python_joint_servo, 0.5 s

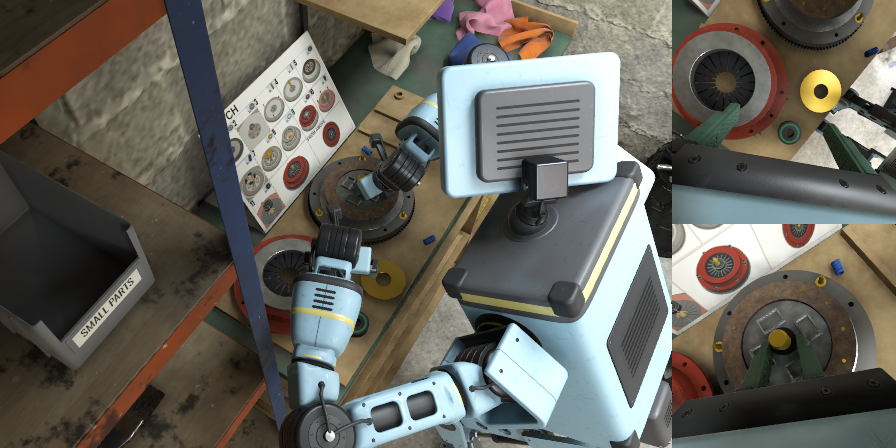R joints 142 19 -102 113 -108 91 -67, 527 -72 92, 53 -19 -83, -34 -94 0, 31. L joints 151 59 -92 126 112 -79 5, 423 190 172, 15 -30 -94, -89 -45 0, 110. Torso joints 307. Base. Camera 89 724 1237, 31 -48 -82, -84 -55 0
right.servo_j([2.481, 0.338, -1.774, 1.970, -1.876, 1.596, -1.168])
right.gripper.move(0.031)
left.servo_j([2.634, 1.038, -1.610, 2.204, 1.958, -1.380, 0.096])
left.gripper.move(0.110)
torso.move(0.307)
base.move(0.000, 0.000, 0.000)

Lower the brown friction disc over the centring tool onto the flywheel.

right.servo_j([2.460, 0.333, -1.791, 1.978, -1.906, 1.590, -1.147])
right.gripper.move(0.001)
left.servo_j([2.634, 1.039, -1.610, 2.205, 1.959, -1.380, 0.096])
